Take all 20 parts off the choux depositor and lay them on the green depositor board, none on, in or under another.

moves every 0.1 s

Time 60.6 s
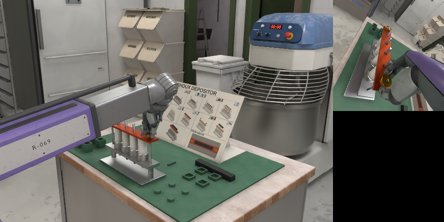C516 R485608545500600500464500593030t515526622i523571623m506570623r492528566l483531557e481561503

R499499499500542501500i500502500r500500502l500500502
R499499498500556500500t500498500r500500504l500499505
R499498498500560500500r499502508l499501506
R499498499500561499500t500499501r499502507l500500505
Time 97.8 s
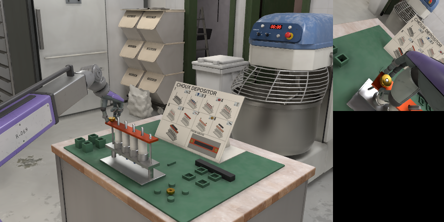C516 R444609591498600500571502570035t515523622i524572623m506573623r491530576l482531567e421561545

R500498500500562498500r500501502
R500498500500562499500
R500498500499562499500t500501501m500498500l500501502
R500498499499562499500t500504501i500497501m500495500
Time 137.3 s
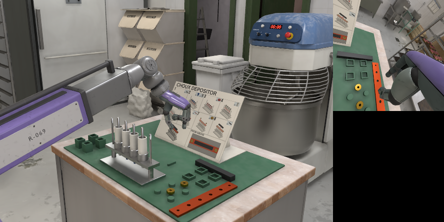C516 R508595529500600500600500507012t515525622i516567623m506536587r491531578l481533570e466550505

R466498523501480500500t500504499i500495499m500500499
R465498523501479501500t501512497i501488498m500499497r500499496l501499497
R465498523500479501500t500501500i500501500m500501500r500500499l501500500
R465498523500479501500i499505501m500501501r500500501
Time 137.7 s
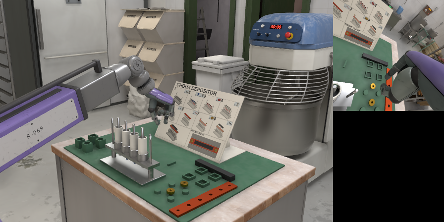C516 R495594539500600499594500535003t515531621i516562622m506536586r491531577l482532569e456550506

R465499523501480500500
R465501524501480500500m500500501
R467507524501480501500
R472512521500483501500
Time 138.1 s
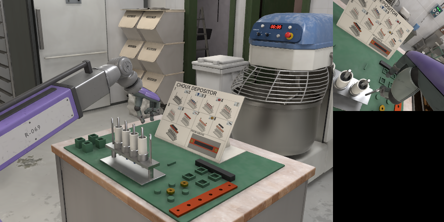C516 R483595548501600500583500556008t515528622i515567623m506537587r491531578l482532570e448551509

R480515515501487501500
R488512509501492501500
R496507503
hold
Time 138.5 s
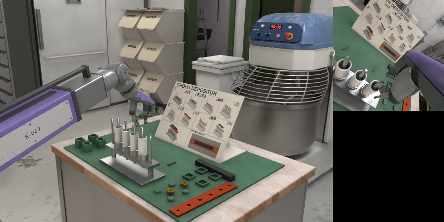C516 R477600553500600500575500566008t515528622i515567623m506537587r491531578l482532570e446555511

hold
R500499498
R500500498
R500504498
R500509498
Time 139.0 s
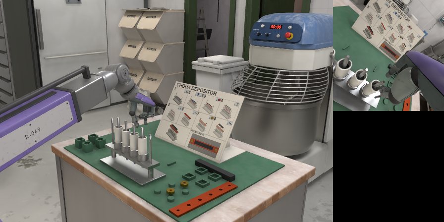C516 R477602553500600500575500566008t515528622i515567623m506537587r491531578l482532570e446556511

R500512498
R500512498t500502500i500498500
R500511498t500505500i501495499
R500509498t500505500i501495499
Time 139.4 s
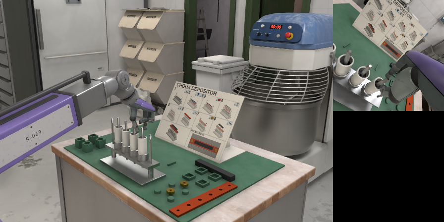C516 R477607553500600500575500566004t515531622i516563622m506537587r491531578l482532570e446560510

R501505499t500505500i500498500
R501502499t500504500i500502500
Rt500504500
R500499498t500504500i500498500
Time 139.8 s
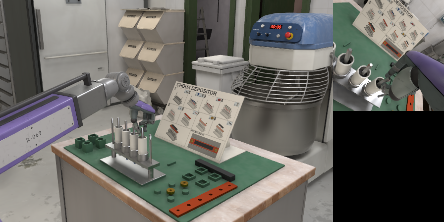C516 R477608553500600500575500566000t515536622i516564622m506537587r491531578l482532570e446561510

Rt500504500i501496499
Rt500504500i501495499
Rt500504500i499500500
Rt500505497i500497499m500499499r500500498
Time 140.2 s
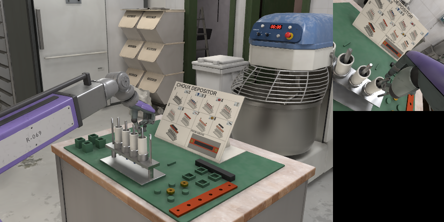C516 R477608553500600500575500566000t515539623i516561622m506537587r491531578l482532570e446561510

Rt501511494i501489497m500498496r500499496l501499497
Rt502516492i503482495r500499496l502499496
Rm501498496r500499496
Rt502517493i503483495m501498496r500499496l502500496
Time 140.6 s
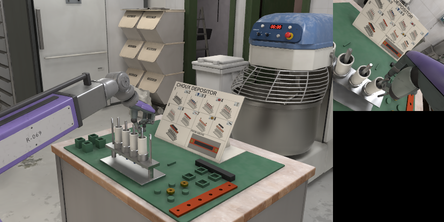C516 R477608553500600500575500566000t516539621i516559622m506535584r491530575l483531566e446561510

Rt502519492i503483494m500498496r500499496l501499496
Rt502520492m500498496r500499496l501499496
Rm500499496r500499496l501499496
Rm500499496r500499496l501500497
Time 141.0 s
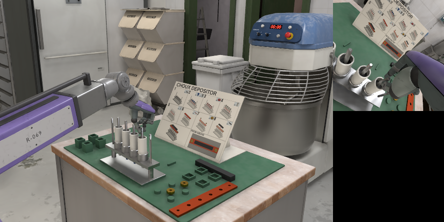C516 R477608553500600500575500566000t516540622i517559622m506534580r492529570l484530560e446561510

Ri502482494m500499496r500499496l501500497
R500495499m501499496r500499496
R500488499t502518492m501499496r500500496l500501498
R500478499
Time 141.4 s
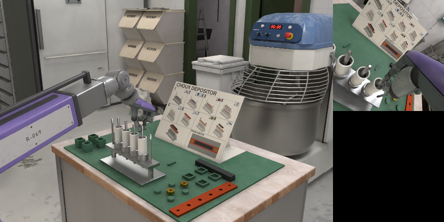C516 R477605553500600500575500566000t516541621i516560622m507533577r492528566l483531557e446560510

R500469498m500499496
R500463498m500499496r500501497
R500458498
R502461499m500500496
